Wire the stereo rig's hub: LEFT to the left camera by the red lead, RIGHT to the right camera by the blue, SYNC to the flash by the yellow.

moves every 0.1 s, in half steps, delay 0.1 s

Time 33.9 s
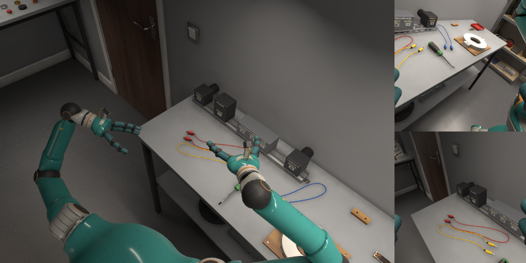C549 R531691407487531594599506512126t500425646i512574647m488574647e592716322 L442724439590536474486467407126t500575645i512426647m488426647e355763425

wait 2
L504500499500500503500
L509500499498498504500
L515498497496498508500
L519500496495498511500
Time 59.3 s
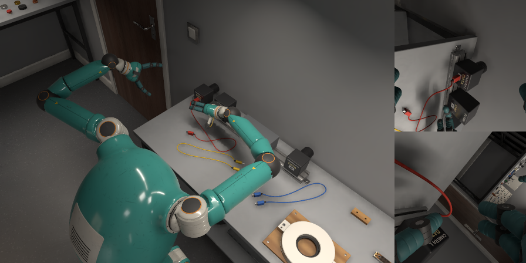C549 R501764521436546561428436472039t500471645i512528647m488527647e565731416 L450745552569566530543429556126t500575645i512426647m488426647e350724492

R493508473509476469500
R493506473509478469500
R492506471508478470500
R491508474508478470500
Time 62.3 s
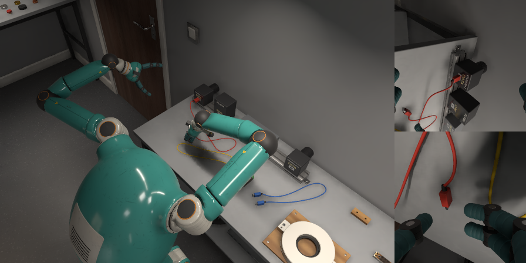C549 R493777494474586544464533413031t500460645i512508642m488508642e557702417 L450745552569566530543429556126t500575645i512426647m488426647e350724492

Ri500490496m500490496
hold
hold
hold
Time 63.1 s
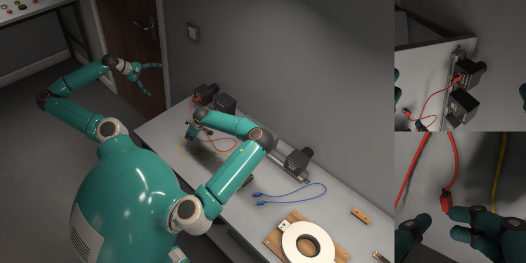C549 R494780497479591535465527410020t500460645i512496638m488496638e551704424 L450745552569566530543429556126t500575645i512426647m488426647e350724492

R499530516486500491500
R501536504e487514517
R502532499e496506505
R500522500
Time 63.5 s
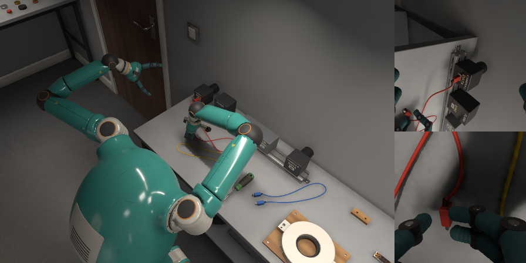C549 R494787499485595527467520408019t500460645i512496638m488496638e547707429 L450745552569566530543429556126t500575645i512426647m488426647e350724492

hold
R500504500
hold
hold
Rt500510500
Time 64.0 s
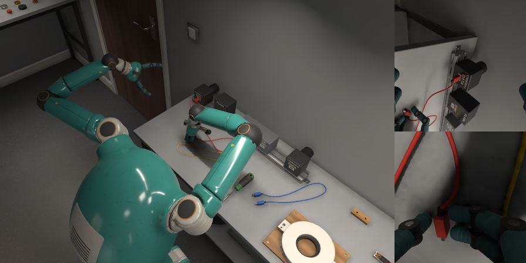C549 R494789499485595527467521408019t500460645i512496638m488496638e547707429 L450745552569566530543429556126t500575645i512426647m488426647e350724492

Rt500514502
Rt500520499
Rt500520497
Rt500523494
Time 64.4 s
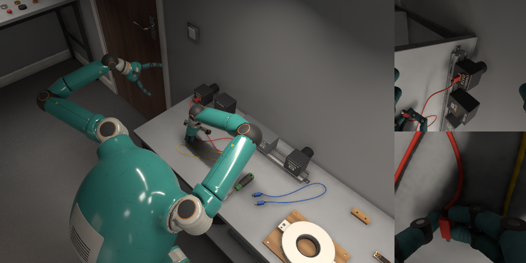C549 R494789499485595527467521408006t500474646i512497638m488497638e547707429 L450745552569566530543429556126t500575645i512426647m488426647e350724492

Rt500524492m500498499
Rt500525491i500496498m500495498
Rt500526489i500492496m500491496
Rt500527487i500488493m500487494
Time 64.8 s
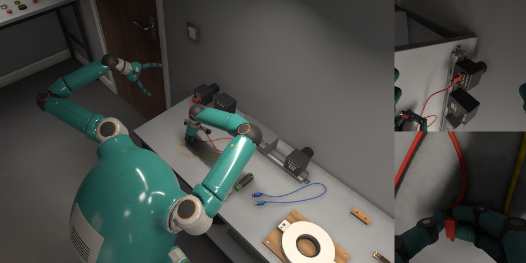C549 R494789499485595527467521408005t500479646i512501640m488501640e547707429 L450745552569566530543429556126t500575645i512426647m488426647e350724492

Ri500486492m500487493
hold
hold
R499492498
R500476497500502503500
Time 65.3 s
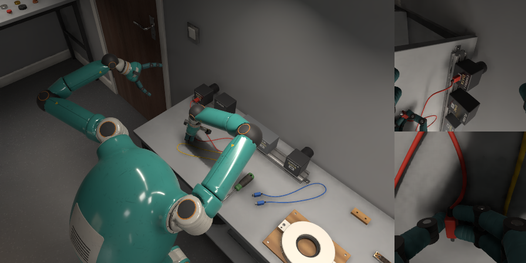C549 R494788499485595527467521408005t500479646i512501640m488501640e547707429 L450745552569566530543429556126t500575645i512426647m488426647e350724492

R509452499498510514500i500494497m500494497
R520434493495518524500i500490494m500490494
R527424490494522529500i500486491m500486492
R529422489495524531500m500485491
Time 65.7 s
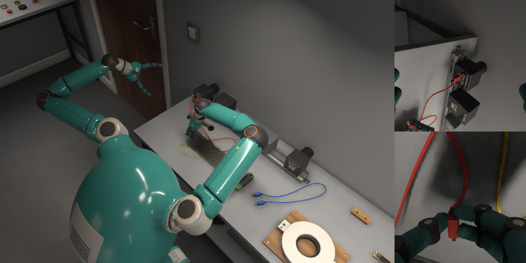C549 R497775498474593527454512412005t500481645i512502640m488503640e554705422 L450745552569566530543429556126t500575645i512426647m488426647e350724492

R532428489495524531500i500485490m500485490
R533436488494522529500m500485490
R535452487494522529500
R537466486495524531500
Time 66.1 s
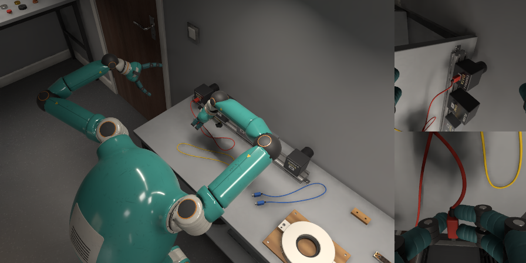C549 R504761495459586529438497422005t500480645i512502640m488502639e562705412 L450745552569566530543429556126t500575645i512426647m488426647e350724492

R538478485495522531500
R538486485494522529500
R537494486494524529500
R537496486494522529500
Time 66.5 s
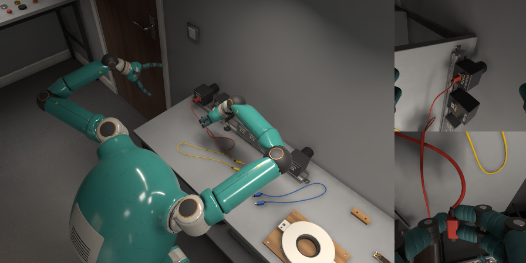C549 R512757492446577534428478434005t500480645i512502640m488502639e570710403 L450745552569566530543429556126t500575645i512426647m488426647e350724492

R538500485495522531500
R538500485497524530500
R537502483495522528500
R537502483494522529500
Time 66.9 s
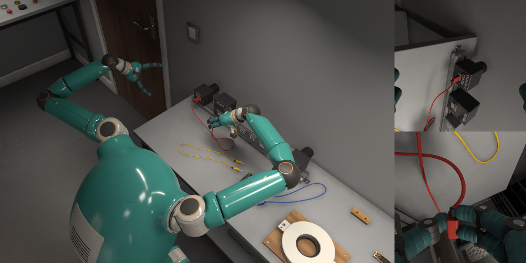C549 R520756489437566541424460448005t500480645i512502640m488502639e575717393 L450745552569566530543429556126t500575645i512426647m488426647e350724492

R538504485495522531500
R537506486495522531500
R535506484494522529500
R537504483494524529500
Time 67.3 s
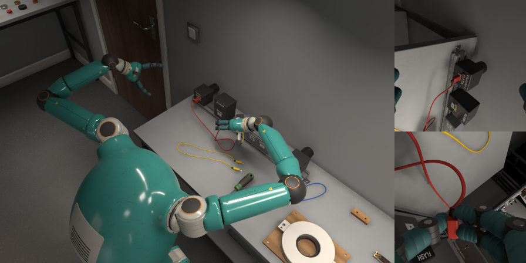C549 R528757486431553550428441463005t500480645i512502640m488502639e579723383 L450745552569566530543429556126t500575645i512426647m488426647e350724492

R537504483495524531500
R537504486497522530500
R535506484495522528500
R535508484494524529500
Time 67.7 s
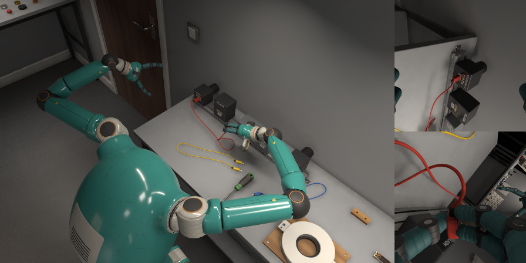C549 R536757483431540560438425478005t500480645i512502640m488502639e581729374 L450745552569566530543429556126t500575645i512426647m488426647e350724492

R535508484495524531500
R535508484497522530500
R534510485495522528500
R534512485494522529500
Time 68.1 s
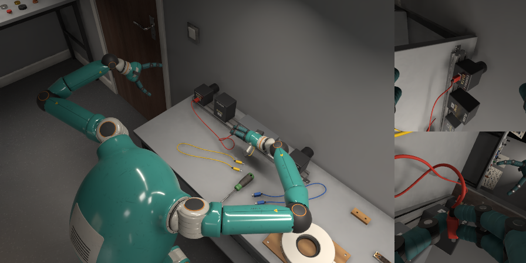C549 R544759480435528571453412491005t500480645i512502640m488502639e581734365 L450745552569566530543429556126t500575645i512426647m488426647e350724492

R533518484495524531500
R531524485497524530500
R529532486495522528500
R528538487495522528500
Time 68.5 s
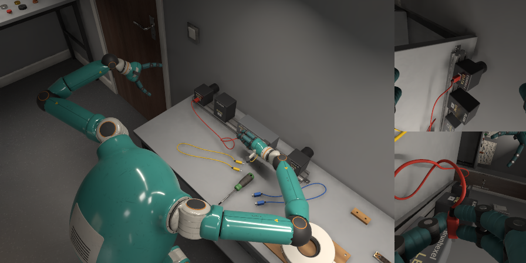C549 R551764477443517580473404501005t500480645i512502640m488502639e580740357 L450745552569566530543429556126t500575645i512426647m488426647e350724492

R522546489495524531500
R516548491495522528500
R509532496497514517500
hold
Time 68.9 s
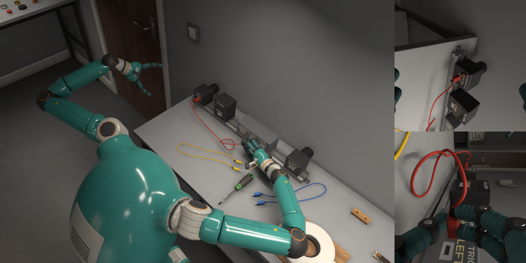C549 R556772475453510588492401507005t500480645i512502640m488502639e578749352 L450745552569566530543429556126t500575645i512426647m488426647e350724492

R500500500
hold
hold
R509506509507498503500
R516512515512496503500e498532521
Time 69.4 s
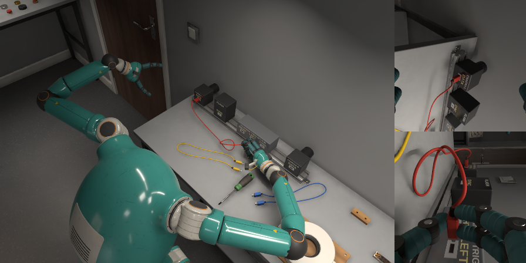C549 R556772476453510588492401507005t500480645i512502640m488502639e578750353 L450745552569566530543429556126t500575645i512426647m488426647e350724492

R517512517
R515502514504498499500
hold
R501500502
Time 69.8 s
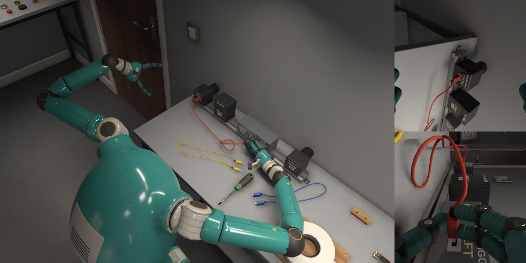C549 R559774479451504587493400501005t500480645i512502640m488502639e578753356 L450745552569566530543429556126t500575645i512426647m488426647e350724492

hold
hold
hold
R504500502498500501500
